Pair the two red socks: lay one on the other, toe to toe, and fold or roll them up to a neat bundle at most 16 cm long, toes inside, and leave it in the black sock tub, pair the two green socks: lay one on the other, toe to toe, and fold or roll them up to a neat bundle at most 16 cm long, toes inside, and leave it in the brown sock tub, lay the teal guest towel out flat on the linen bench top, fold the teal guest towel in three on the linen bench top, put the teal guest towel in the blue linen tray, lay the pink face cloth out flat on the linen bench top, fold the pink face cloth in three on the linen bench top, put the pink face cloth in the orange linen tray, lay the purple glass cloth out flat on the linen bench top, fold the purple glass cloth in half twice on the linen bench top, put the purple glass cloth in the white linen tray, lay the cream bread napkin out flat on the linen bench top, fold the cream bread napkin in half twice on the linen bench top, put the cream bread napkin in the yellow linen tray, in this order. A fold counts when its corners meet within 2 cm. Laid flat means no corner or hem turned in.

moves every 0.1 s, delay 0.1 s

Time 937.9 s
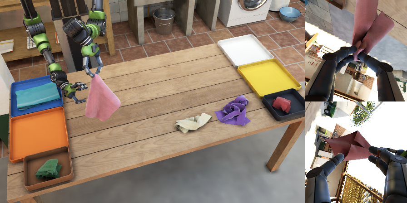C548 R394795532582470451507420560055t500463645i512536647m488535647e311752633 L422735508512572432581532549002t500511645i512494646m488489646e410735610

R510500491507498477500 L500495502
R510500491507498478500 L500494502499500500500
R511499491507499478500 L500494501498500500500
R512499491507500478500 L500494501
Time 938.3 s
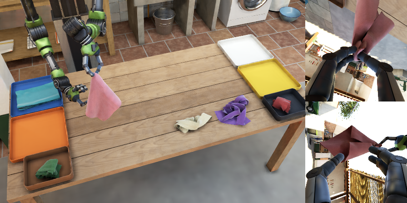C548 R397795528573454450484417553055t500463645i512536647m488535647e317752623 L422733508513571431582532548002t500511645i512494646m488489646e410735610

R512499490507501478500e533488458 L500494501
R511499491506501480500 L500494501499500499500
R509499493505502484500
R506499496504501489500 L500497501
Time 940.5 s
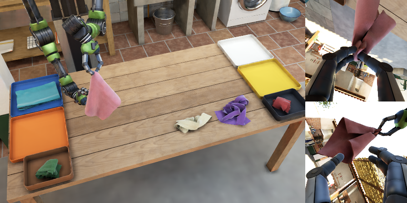C548 R402795523554438443457421544055t500463645i512536647m488535647e332747605 L422731508513569429582533547002t500511645i512494646m488489646e410735610

hold
hold
hold
hold
hold
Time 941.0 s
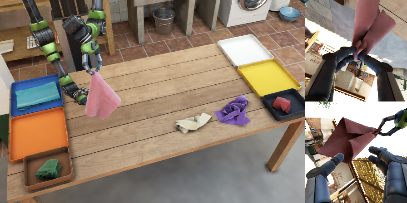C548 R402795523554438443457421544055t500463645i512536647m488535647e332747605 L422731508513569429582533547002t500511645i512494646m488489646e410735610

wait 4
R503497498500502500500t500503500i500497500m500498500
R507494495500503500500m500497500
R512490490500505500500t500502500m500498500
R515486487500507500500t500503500i500497500m500497500
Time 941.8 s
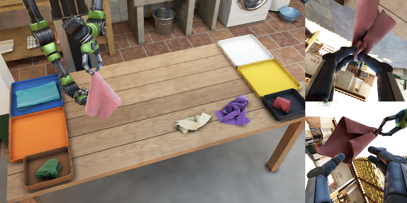C548 R403794522553438442458421545051t500465645i512534647m488534647e332746605 L422731508513569429582533547002t500511645i512494646m488489646e410735610

R516484484500508500500t500501500i500499500m500499500
R516483484500508500500t500499500
R515483483500506500500t500499500i500501500m500501500
R515482483
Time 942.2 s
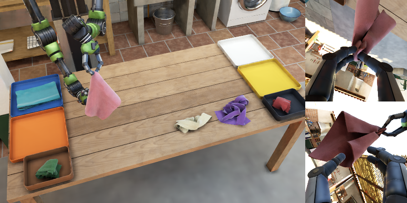C548 R408789517548438438462421549049t500466646i512532647m488532647e336745604 L422731508513569429582533547002t500511645i512494646m488489646e410735610

R513483484
R512483485
R509486488
R507489491
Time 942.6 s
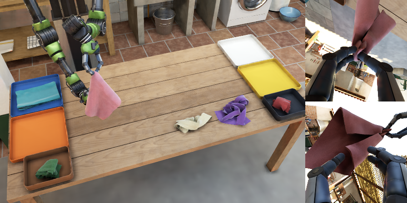C548 R412784511547438437463421549050t500466645i512533647m488533647e338744602 L422731508513569429582533547002t500511645i512494646m488489646e410735610

R504493495
hold
hold
hold
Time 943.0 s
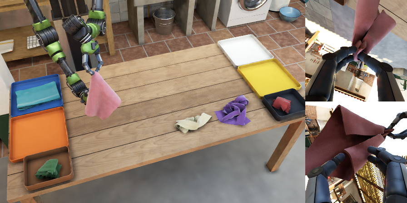C548 R414782509547438437463421549050t500466646i512533647m488533647e339743601 L422731508513569429582533547002t500511645i512494646m488489646e410735610

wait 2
R498499501t500505500i500495500m500495500
R496500501
Rt500505500i500495500m500495500
Rt500505500i500495500m500495500
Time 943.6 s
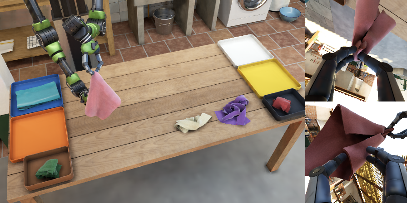C548 R413782509547438437463421549043t500470646i512529647m488529647e339744601 L422731508513569429582533547002t500511645i512494646m488489646e410735610

Rt500505500i500495500m500495500
Rt500505500i500495500m500495500
Rt500505500i500495500m500495500
Rt500505500i500495500m500495500
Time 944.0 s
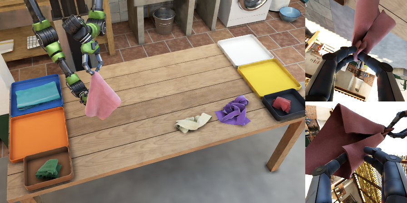C548 R413782509547438437463421549032t500475646i512524647m488524647e338744601 L422731508513569429582533547002t500511645i512494646m488489646e410735610

Rt500505500i500495500m500495500
Rt500505500i500495500m500495500
Rt500505500i500495500m500495500
Rt500505500i500495500m500495500
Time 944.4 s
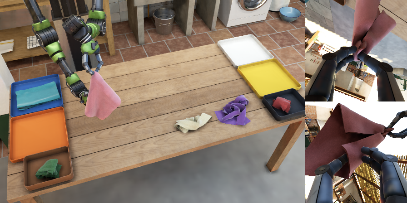C548 R413782509547438437463421549020t500481646i512518647m488518647e338744601 L422731508513569429582533547002t500511645i512494646m488489646e410735610

Rt500505500i500495500m500495500
Rt500505500i500495500m500495500
Rt500505500i500495500m500495500
Rt500505500i500495500m500495500
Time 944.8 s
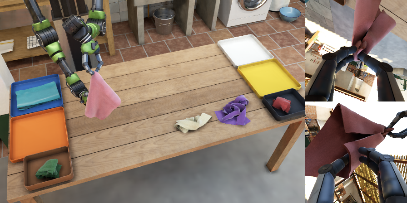C548 R413782509547438437463421549008t500487646i512513647m488513647e338744601 L422731508513569429582533547002t500511645i512494646m488489646e410735610

Rt500505500i500495500m500494500
Rt500505500i500495500m500494500
Rt500505500i500494500m500494500
Rt500506499i500494499m500493499
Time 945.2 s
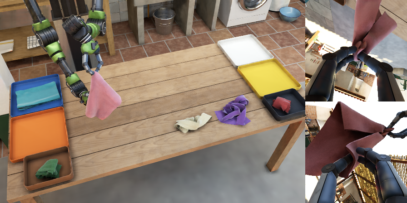C548 R413782509547438437463421549000t500492646i512508647m488508648e338744601 L422731508513569429582533547002t500511645i512494646m488489646e410735610

Rt500505499i500493499m500492499
Rt500505498i500496498m500495498
Rt500509496i500493497m500492496
Rt500513494i500491496m500490495
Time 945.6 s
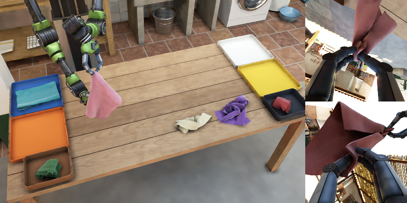C548 R413782509547438437463421549000t500492647i512506648m488506648e338744601 L422731508513569429582533547002t500511645i512494646m488489646e410735610

hold
hold
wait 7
R498497504 L499496504
R496496507 L499494505500501499500
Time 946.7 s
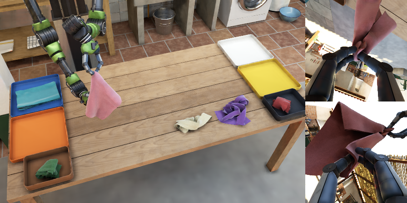C548 R413782509547438437463421549000t500492647i512506648m488506648e338744601 L422731508513569429582533547002t500511645i512494646m488489646e410735610

R490496507503500503500 L501499505501502498500
R486496505506501506500 L504507504502503497500
R481497503509501508500 L506515503503503497500
R479495503510501510500 L507519502504504496500
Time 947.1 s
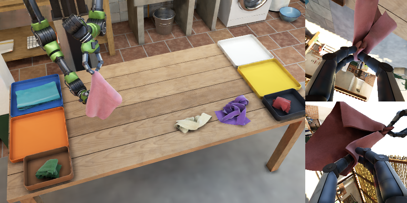C548 R411782510548441435465419547000t500492647i512506648m488506648e333747607 L422731509513570430583531546002t500511645i512494646m488489646e410735611

R478494502512499510500 L508521501505504496500
R478493502513499511500 L508522501505505496500
R479492500514498511500 L508522501505505496500
R479492499515497511500 L508523502505505496500
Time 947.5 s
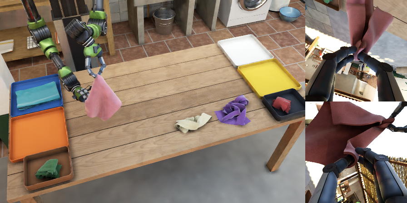C548 R404781510554455429475410537000t500492647i512506648m488506648e322751618 L424737509513573433586525544002t500511645i512494646m488489646e411737612

R481491499515495510500 L507523503505505496500
R482491498515494509500 L507523503505505496500
R483491497515493509500 L507523503506505496500
R483491495515492509500 L507523503506505496500
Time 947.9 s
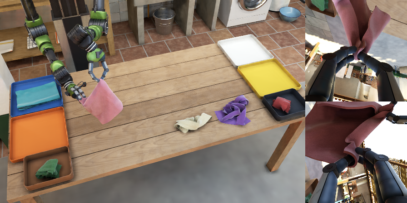C548 R398779509561475425485403520000t500492647i512506648m488506648e316752625 L427745509512576436590519540002t500511645i512493646m488489646e413738615

R484490493515491508500 L507523503506505496500
R484489492515490508500 L507524503506505496500
R485488491515488507500 L507524503506505496500
R485487491515487506500 L507524504506505496500
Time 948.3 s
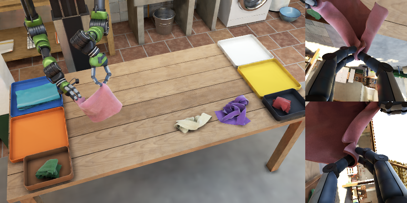C548 R393777507570493429493400503000t500492647i512506648m488506648e315752625 L429753510512580441593512536002t500511645i512493646m488490646e414739616

R485486490515486506500 L506523503506505497500
R486486489515485505500 L506523503506506497500
R488486489515484505500 L506523503506505497500
R489487489514484504500 L505522503506505497500
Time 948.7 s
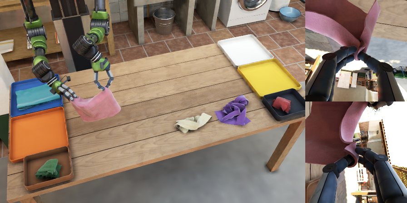C548 R388773503579510440501401486000t500492647i512506647m488506648e317751617 L431761511512583446595507531002t500511645i512493647m488490646e414740617

R491489490512486503500 L504517503505504498500
R493491493509489502500 L503513502503503498500
R496494496506493501500 L502507502502502499500
R498496499
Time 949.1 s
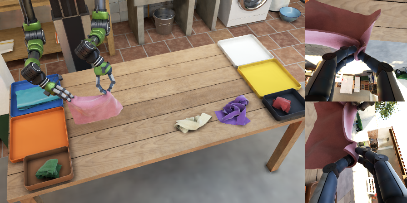C548 R385770500587520455508404473000t500492647i512506647m488506648e319748605 L432767511512586451596502527002t500511645i512493647m488490646e415740618

hold
hold
Rt500512495
hold
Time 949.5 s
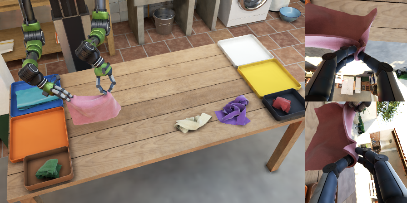C548 R385769500588522459509405470000t500492647i512506647m488506648e319748602 L433768511512587451597502526002t500511645i512493647m488490646e415740618

hold
hold
hold
hold
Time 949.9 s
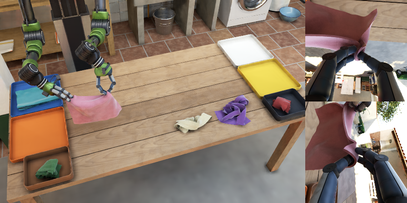C548 R385769500588522459509405470000t500492647i512506647m488506648e319747602 L433768511512587451597502526002t500511645i512493647m488490646e415740618

hold
hold
hold
hold
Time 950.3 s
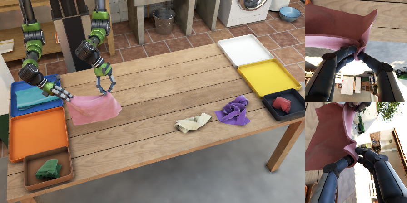C548 R385769500588522459509405470000t500492647i512506647m488506648e319747602 L433768511512587451597502526002t500511645i512493647m488490646e415740618

hold
hold
hold
hold
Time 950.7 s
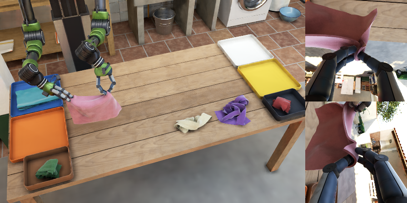C548 R385769500588522459509405470000t500492647i512506647m488506648e319747602 L433768511512587451597502526002t500511645i512493647m488490646e415740618

hold
hold
hold
hold
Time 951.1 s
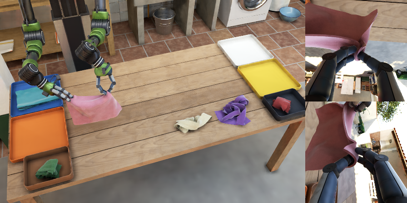C548 R385769500588522459509405470000t500492647i512506647m488506648e319747602 L433768511512587451597502526002t500511645i512493647m488490646e415740618

hold
hold
B499501499
B494504493
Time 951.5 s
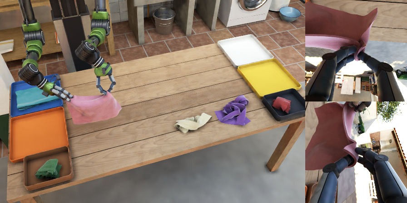C548 R385769500588522459509405470000t500492647i512506647m488506648e319747602 L433768511512587451597502526002t500511645i512493647m488490646e415740618

B487509486
B479514478
B472519470
B466524463
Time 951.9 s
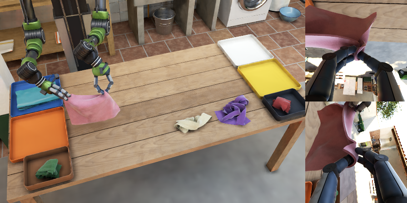C548 R380770504587522455508405470000t500492647i512506647m488506648e318748610 L428769513510587451598501522002t500511645i512493647m488490646e415740622

B460528458
B456532452
B452535447
B449537444
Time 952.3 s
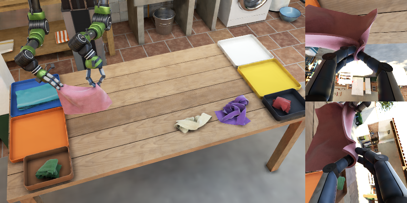C548 R366769523580521444504405469000t500492647i512506647m488506648e318748636 L415768527503587450600501509002t500511645i512493647m488490646e416740635

B447539441
B445541439
B444541439
B445541440
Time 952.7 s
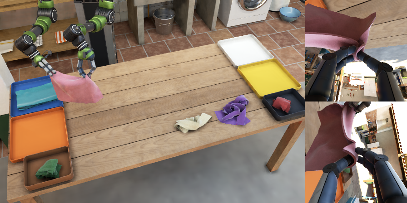C548 R350769551569521431499405469000t500492647i512506647m488506648e324748670 L399768546494587450600501491002t500510645i512493647m488490646e419740653

B447540441
B449537443
B452534447
B457532452
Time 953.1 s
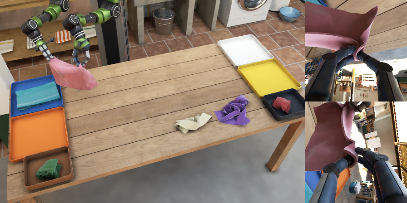C548 R341769583555521420493405470000t500492647i512506647m488506648e335747704 L388768569485586452596502474002t500510645i512492647m488490646e426740669

B461528458
B467523464
B473519470
B479515477
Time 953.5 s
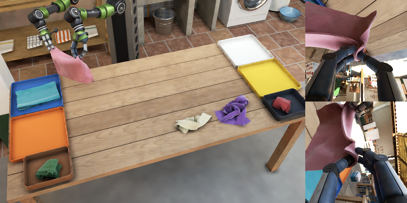C548 R337769606544522413489405471000t500492647i512506647m488506648e348747727 L382768586479586454592502461002t500510645i512492647m488490646e433740680

B486509486
B494504494
R499500500
hold
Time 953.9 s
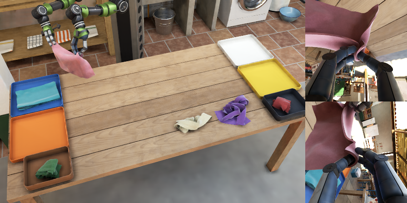C548 R337769615540522411488405472000t500492647i512506647m488506648e353747735 L381768592477586455590502457002t500510644i512492647m488490646e436740684

hold
hold
hold
hold
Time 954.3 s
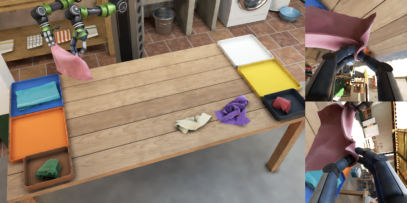C548 R336770614540522411488405471000t500492647i512506647m488506648e353747735 L380768592477587456590502457002t500510644i512492647m488490646e436740684

hold
hold
hold
hold
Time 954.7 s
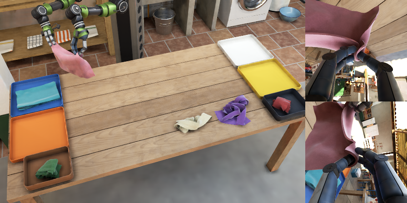C548 R337769614540522411488405472000t500492647i512506647m488506648e353747735 L380768592477587455590502457002t500510644i512492647m488490646e436740684

hold
hold
hold
hold
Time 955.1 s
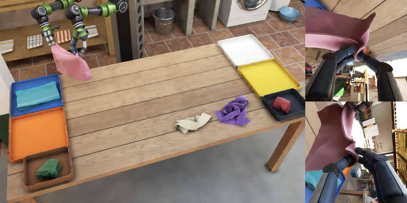C548 R336769614540522411488405471000t500492647i512506647m488506648e353747735 L380768592477587455590502457002t500510644i512492647m488490646e436740684

hold
hold
hold
hold
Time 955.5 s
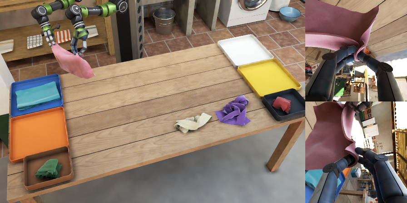C548 R336769614540522411488405471000t500492647i512506647m488506648e353747735 L380768592477587455590502457002t500510644i512492647m488490646e436740684

hold
hold
hold
hold
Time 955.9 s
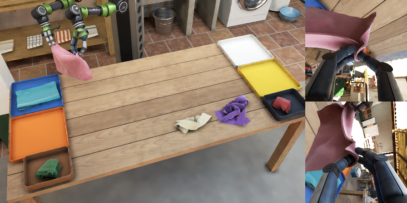C548 R336769614540522411488405471000t500492647i512506647m488506648e353747735 L380768592477587455590502457002t500510644i512492647m488490646e436740684

hold
hold
hold
hold
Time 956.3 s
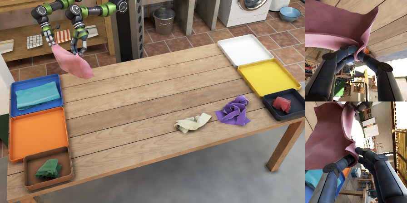C548 R336769614540522411488405471000t500492647i512506647m488506648e353747735 L380768592477587455590502457002t500510644i512492647m488490646e436740684

hold
hold
hold
hold
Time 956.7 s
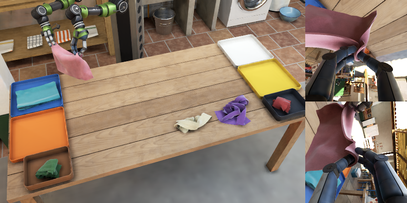C548 R336769614540522411488405471000t500492647i512506647m488506648e353747735 L380768592477587455590502457002t500510644i512492647m488490646e436740684

hold
hold
hold
hold
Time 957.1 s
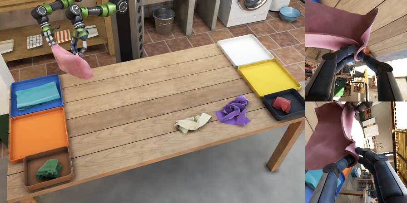C548 R336769614540522411488405471000t500492647i512506647m488506648e353747735 L380768592477587455590502457002t500510644i512492647m488490646e436740684

hold
hold
R503501502500503500500 L499501499500503499500
R504504504500507500500 L497504497501506499500
